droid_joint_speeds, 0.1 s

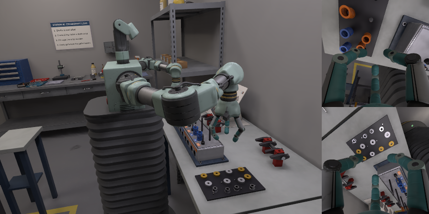R joints 102 75 -93 117 -123 118 64, 390 -394 235, 0 0 -100, -50 87 0, 59, tips 0 -38 146, 32 19 146, -32 19 146. L joints 89 70 -96 126 -126 101 -20, 377 335 146, 0 0 -100, 72 -70 0, 41, tips 0 28 146, 25 -15 147, -24 -15 147. Torso joints 452. Base. Camera 34 -1056 625, 15 93 -34, 98 -18 -6

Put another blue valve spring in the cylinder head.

[0.00, 0.00, 0.00, 0.00, 0.00, 0.00, 0.00, 0.58, 0.000, 0.000, 0.000, 0.000, 0.000, 0.000, 0.000, 0.000, 0.000, -0.29, 0.32, -0.04, -0.51, 0.09, -0.47, -0.45, 0.71, 0.000, 0.000, 0.000, 0.000, 0.000, 0.000, 0.000, 0.000, 0.000, 0.000, 0.000, 0.000, 0.00]
